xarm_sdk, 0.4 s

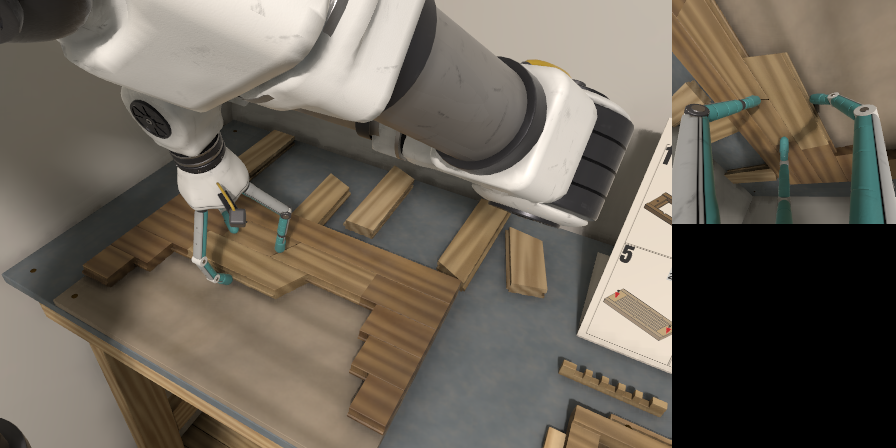R 388 -155 40, 26 -11 -96, -11 98 -15, 84, tips 0 -47 199, 44 25 200, -40 24 199. Base. Camera -146 -335 563, 76 7 -65, 12 -99 3
arm.set_servo_cartesian([387.7, -154.7, 40.3, -171.3, 14.2, -171.7])
arm.set_gripper_position(407)
arm.move_thumb(0.0, -47.1, 199.0)
arm.move_index(44.2, 25.1, 200.4)
arm.move_middle(-40.4, 23.8, 199.1)
base.move(0.0, 0.0, 0.0)

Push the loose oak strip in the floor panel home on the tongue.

arm.set_servo_cartesian([378.4, -150.3, 48.7, -171.2, 14.5, -171.8])
arm.set_gripper_position(425)
arm.move_thumb(0.0, -50.1, 199.0)
arm.move_index(43.6, 25.3, 199.3)
arm.move_middle(-43.4, 24.8, 199.1)
base.move(0.1, 0.0, 0.0)
